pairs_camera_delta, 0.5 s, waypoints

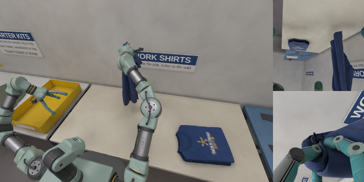R -58 -294 925, -1 -61 79, -22 77 60, 13, tips 0 6 143, 14 11 146, -19 6 142. L -519 69 935, 68 46 57, -51 -26 82, 142, tips 0 82 147, 71 -41 147, -71 -41 147. Base. Camera 1045, -4 -75 -66

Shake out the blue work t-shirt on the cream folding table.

R: position x=+4 y=+68 z=+88 rotation rx=-7.1 ry=+0.3 rz=-0.1 grip=+5 thumb thumb_x=+0 thumb_y=+21 thumb_z=-17 index index_x=-34 index_y=-23 index_z=-27 middle middle_x=+20 middle_y=-7 middle_z=-12 | L: position x=+7 y=+13 z=+10 rotation rx=-0.9 ry=-4.0 rz=+4.6 | base forward=+0 left=+0 turn_left=+0.0
